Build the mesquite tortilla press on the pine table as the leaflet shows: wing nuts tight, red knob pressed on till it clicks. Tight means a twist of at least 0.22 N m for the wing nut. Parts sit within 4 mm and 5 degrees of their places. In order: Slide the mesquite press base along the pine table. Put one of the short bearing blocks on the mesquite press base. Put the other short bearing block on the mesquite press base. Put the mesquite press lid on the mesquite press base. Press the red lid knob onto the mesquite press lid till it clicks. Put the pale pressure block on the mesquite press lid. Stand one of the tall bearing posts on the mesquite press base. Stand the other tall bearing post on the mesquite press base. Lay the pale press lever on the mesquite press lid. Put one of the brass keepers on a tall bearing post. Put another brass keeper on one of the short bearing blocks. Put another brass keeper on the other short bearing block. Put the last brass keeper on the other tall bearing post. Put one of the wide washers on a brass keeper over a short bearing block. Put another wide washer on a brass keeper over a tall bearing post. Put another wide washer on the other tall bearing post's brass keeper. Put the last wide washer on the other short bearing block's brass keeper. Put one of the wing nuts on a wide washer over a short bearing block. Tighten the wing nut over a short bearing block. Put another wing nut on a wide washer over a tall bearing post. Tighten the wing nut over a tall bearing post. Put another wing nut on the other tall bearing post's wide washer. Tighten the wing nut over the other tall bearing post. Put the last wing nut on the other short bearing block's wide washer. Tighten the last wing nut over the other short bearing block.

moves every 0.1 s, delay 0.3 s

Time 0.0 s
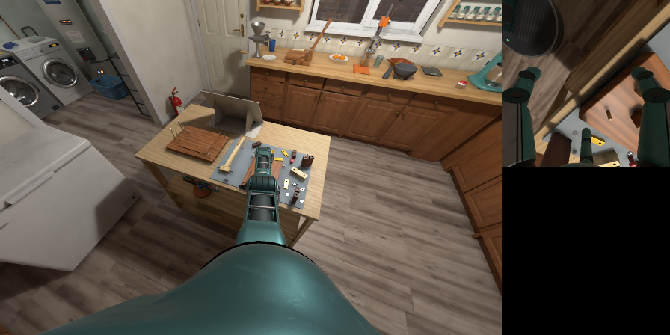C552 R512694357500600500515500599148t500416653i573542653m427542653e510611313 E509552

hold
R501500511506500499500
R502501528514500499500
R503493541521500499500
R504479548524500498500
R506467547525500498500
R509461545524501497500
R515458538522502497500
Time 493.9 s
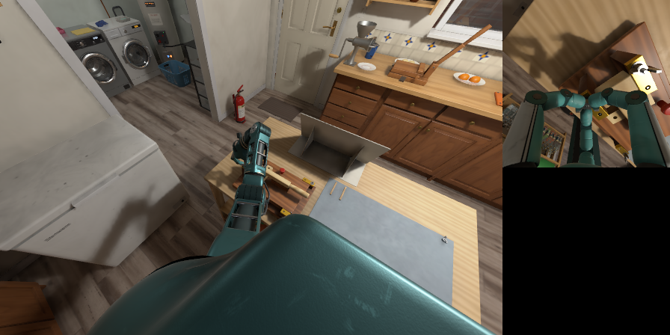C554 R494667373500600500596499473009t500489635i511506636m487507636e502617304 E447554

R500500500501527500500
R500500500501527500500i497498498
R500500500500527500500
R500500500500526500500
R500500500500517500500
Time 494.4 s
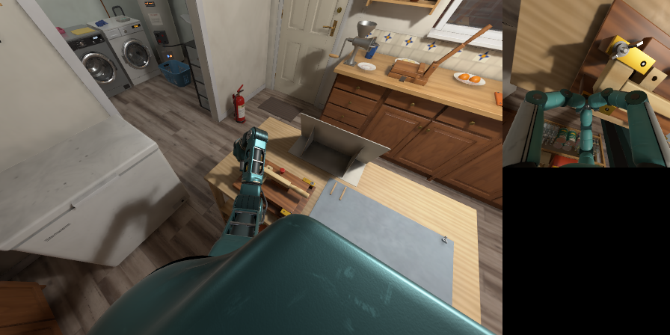C554 R494667373500600500574500432009t500489635i511506635m487508636e500624298 E447554

hold
hold
Rm504498497
Rt500500501i499499499m502499499
Rt500499500i501500500m499500500
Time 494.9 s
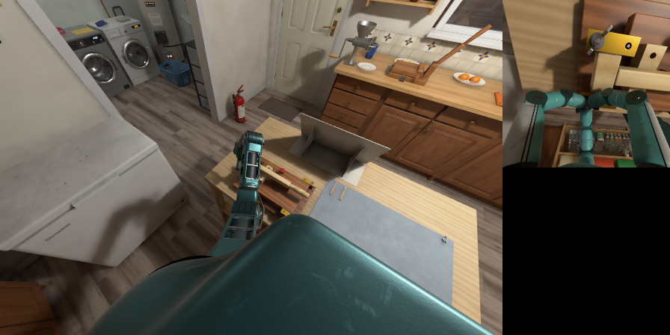C554 R494667373500600500551500414009t500489635i511506636m487508636e497627295 E447554

Rt500498500i501501500
Rt500498500i502501500m498501500
Rt500497500i502501500m498501500
Rt500493500i505503500m495503500
Rt500488501i511507500m491505500
Rt500484501i516509500m487508502
R500500500t500484506i516509508m485509510
Rt500483513i514508514m485509515
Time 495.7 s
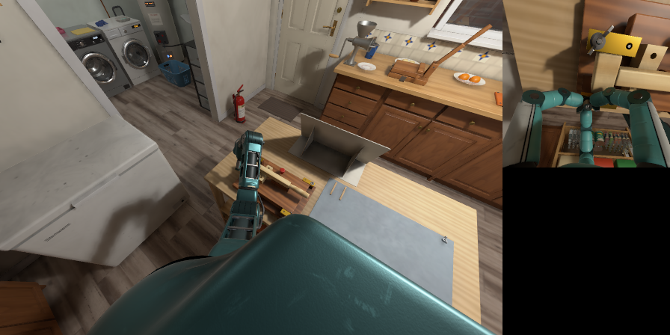C554 R494667373500600500551500414017t500484636i514508636m484510636e497627295 E447554

Rt500483514i514508515m486508512
Rt500484509i517510511m487508506
Ri520512508m493504502
Ri523513506
Rt500499500i525514505
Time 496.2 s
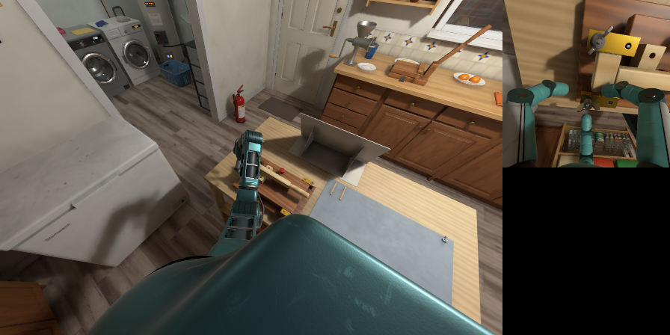C554 R494666374500600500551500414064t500458649i530518646m462522650e497627296 E447554

Rt500499500i526515503
Ri526515502
Ri525515500
Ri522513500
R503511499
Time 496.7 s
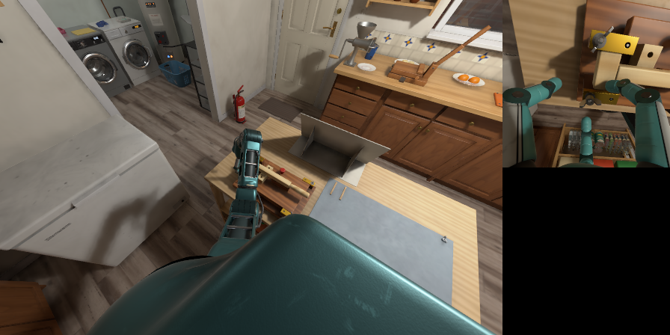C554 R494664375501600501551500414082t500448652i539522652m455526652e497626297 E447554

R503506499i513507499
R503501499i507504499
R501495500i501501500
R496489501i495497501
R490487502i488493501
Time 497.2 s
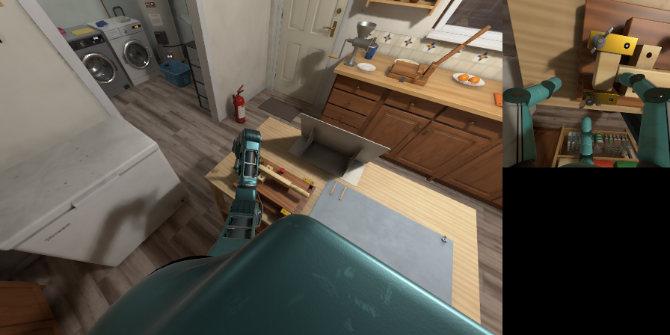C554 R494664374503600500551499414098t500448652i559534653m455526652e497626296 E447554

R486489503i486492500
R485493504i489494499
R486497505
R486501505
R487502504
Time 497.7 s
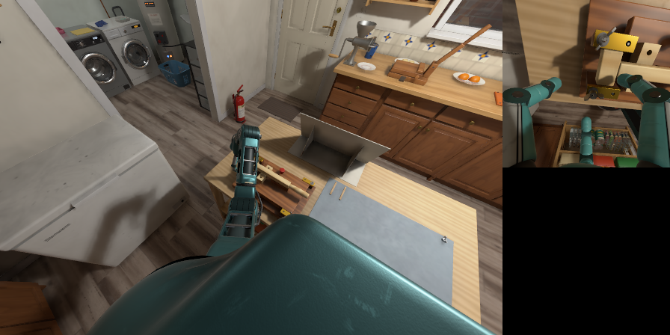C554 R490660374500600500551500414093t500448652i552530653m455526652e496625298 E447554

R488504503
R490505502
R495504501
R499503500
R503501498
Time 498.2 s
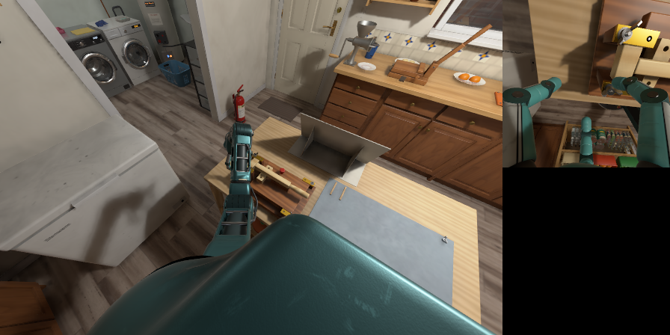C554 R483660376500600500551500414089t500448652i546527652m455526652e492623299 E447554

R505501496
R505500493
R503500491
R501500490
R499500489
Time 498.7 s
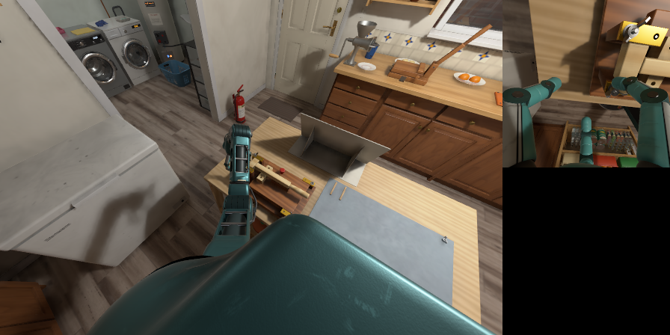C554 R483661376500600500551500414089t500448652i546527652m455526652e492624298 E447554

R496500489
R494501489i499499500
R492500490
R490500492i496498500
R488501495i495497500
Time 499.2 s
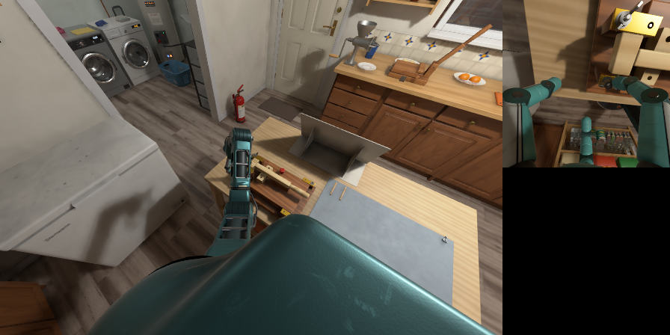C554 R483661371500600500551500414090t500448652i547527652m455526652e492627294 E447554

R488501499
R489500503i493496500
R491500505
R493500508500500500500i492495500
R495500510i492495500
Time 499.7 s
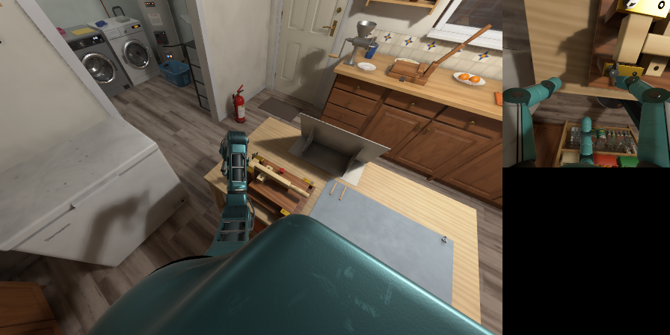C554 R479662369500600500551500414091t500448652i549528652m455526652e490629293 E447554

R498499512
R501499513
R504500513
R506501512i500500501
R509501510i503502501
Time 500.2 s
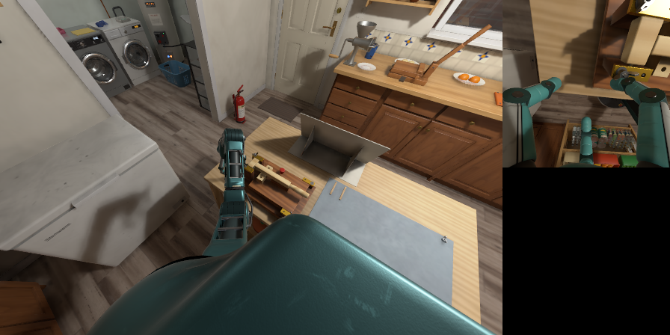C554 R477662372500600499550499414086t500448652i543525652m455526652e489627296 E447554

R510501507i505503501
R511501504i507504500
R511501501i508505500
R510500497i509505500
R508500494i509505500
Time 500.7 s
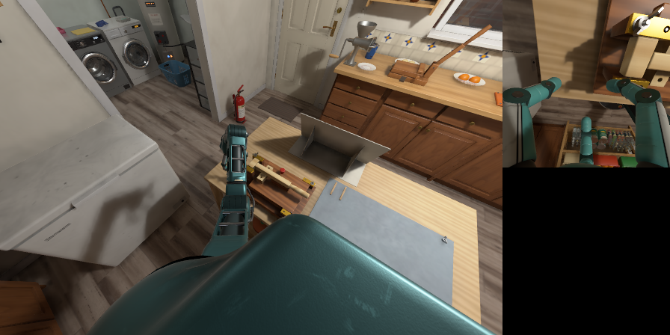C554 R480661376500600499551499414083t500448652i538522653m455526652e491624299 E447554

R505501491i508505500
R503500489
R500500488
R497500488
R494500489
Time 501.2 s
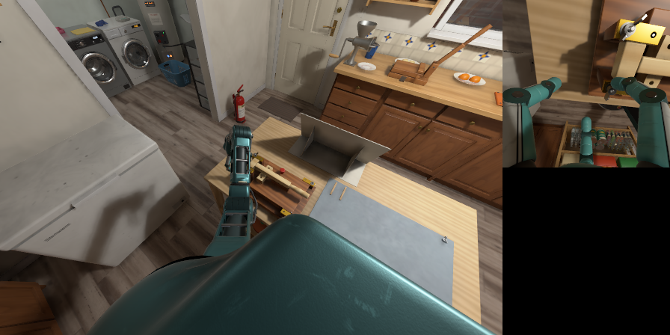C554 R484662375500600500551500414088t500448652i546527653m455526652e493625297 E447554

R493500491i499499500
R491500493i497498500
R489500495i495497500
R489500498i494496500
R489500502i493496500
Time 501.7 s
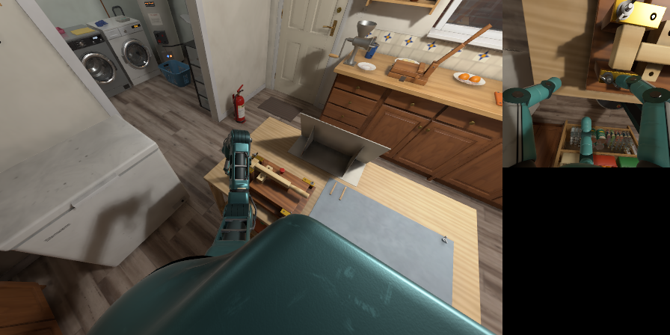C554 R482662370500600500551500414093t500448652i552530652m455526652e492629293 E447554

R491500505i491495499
R492499508i491495499
R495499510i490494500
R497499513i491495500
R501499514i493496500
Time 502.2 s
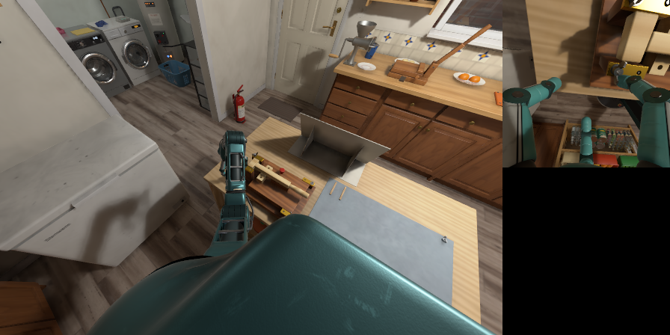C554 R478662369500600499551499414092t500448652i551529652m455526652e490629293 E447554

R503499514
R506500512
R508500510i502501501
R506501507i504503501
Ri506504501
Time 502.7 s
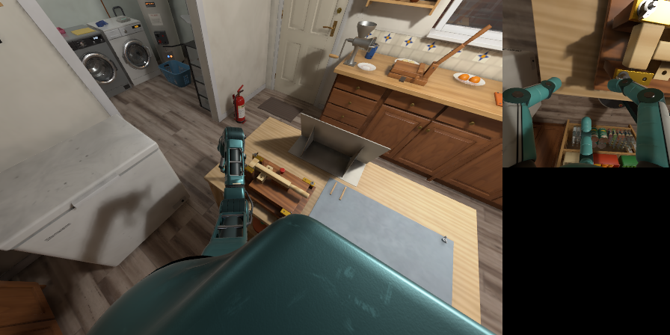C554 R478662374500600499550499414083t500448652i539523652m455526652e490625297 E447554

Ri508504501
R502500501i508505501
R502500501i508505500
Ri508505500
Ri508505500
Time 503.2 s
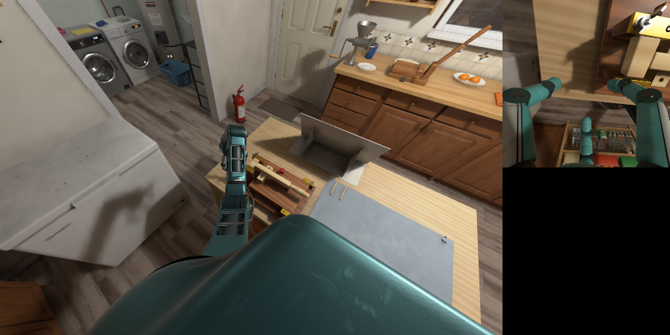C554 R479662376500600499551499414084t500448652i540523652m455526652e490624299 E447554

R504500501
R508500502
R511500502
R511500500i506503499
R510500496
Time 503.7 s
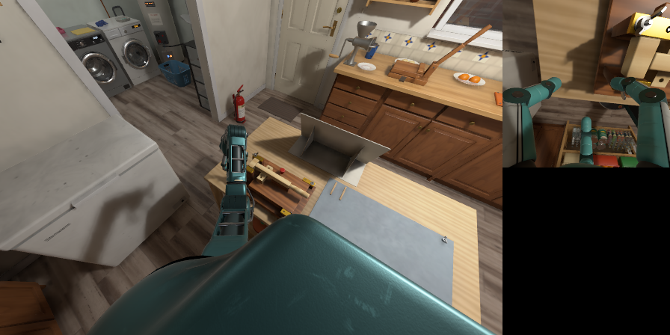C554 R480662376500600499551499414088t500448652i545526653m455526652e491624298 E447554

R507500493
R503500490i502501500
R500500489
R498500488i500500501
R497500489i499499500
